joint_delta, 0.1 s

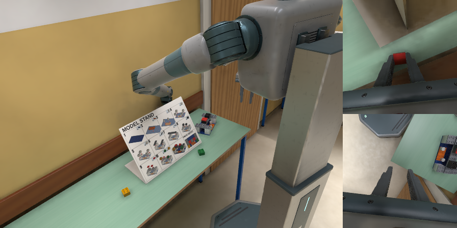R joints 48 48 -81 137 54 -94 141, 362 -201 208, 0 0 -100, 83 56 0, 39. L joints 62 23 -104 66 -106 57 -132, 628 178 23, 0 0 -100, 6 100 0, 31. Torso joints 915. Base. Camera -449 701 853, 76 -39 -52, -49 -87 -8

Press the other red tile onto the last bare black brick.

R500500500500500500500499 L499451504459503509506490 B500500500
